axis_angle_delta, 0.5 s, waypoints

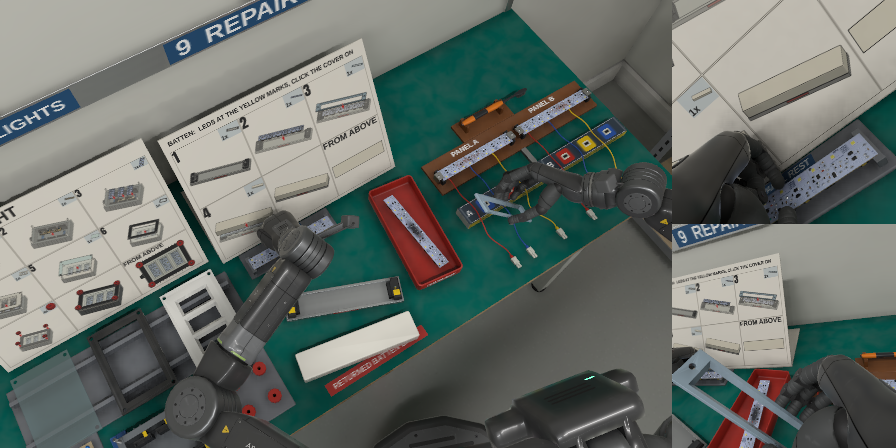R 522 -119 164, -20 74 -64, 96 26 0, 34, tips 15 22 124, 21 71 125, 4 71 125, -13 71 121, -27 67 109. L 584 281 13, 0 1 -100, -93 -37 0, 9, tips 17 -30 106, 18 -63 108, 6 -44 66, -10 -41 59, -22 -40 54. Base. Camera 87 279 1191, 40 -8 -91, -18 -98 0

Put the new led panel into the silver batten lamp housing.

right position: 0.0 0.0 0.0; gripper: 1.9; thumb: -0.1 1.1 -0.2; index: 0.0 -0.5 -0.1; middle: 0.0 -0.3 0.0; ring: 0.0 -0.1 0.0; little: 0.0 0.0 0.0
left position: -0.2 -0.1 3.0; rotation: -0.01 0.05 -1.00 3.0; gripper: 0.5; thumb: 0.0 -0.2 -0.1; index: 0.0 0.4 -0.2; middle: 0.0 0.0 0.0; ring: 0.0 -0.1 -0.1; little: 0.0 0.0 -0.1
base: 0.0 0.0 0.0
